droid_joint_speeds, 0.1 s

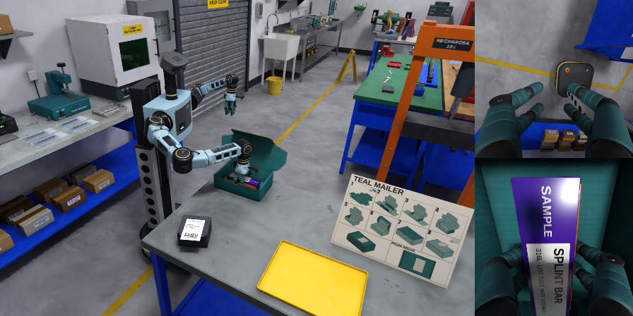R joints 74 39 -77 89 -103 92 -31, 517 -178 17, 0 0 -100, -18 -98 0, 48, tips 19 -33 131, 19 32 131, -19 32 131, -19 -33 131. L joints 123 119 -98 132 -77 113 -68, 257 411 149, 1 -18 -98, 4 -98 18, 33, tips 19 26 130, 19 -23 130, -19 -23 130, -19 24 130. Torso joints 625. Base. Camera 850 -1439 950, -24 83 -51, 96 29 2

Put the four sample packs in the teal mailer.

[0.00, -0.01, 0.00, -0.01, 0.00, 0.00, 0.00, 0.41, 0.000, -0.038, -0.001, 0.000, 0.042, 0.000, 0.000, 0.035, 0.000, 0.000, -0.039, 0.000, 0.00, 0.00, 0.00, -0.01, 0.00, 0.00, -0.01, 0.81, 0.000, 0.000, 0.000, 0.000, 0.000, 0.000, 0.000, 0.000, 0.000, 0.000, 0.000, 0.000, 0.000, 0.000, 0.000, 0.00]
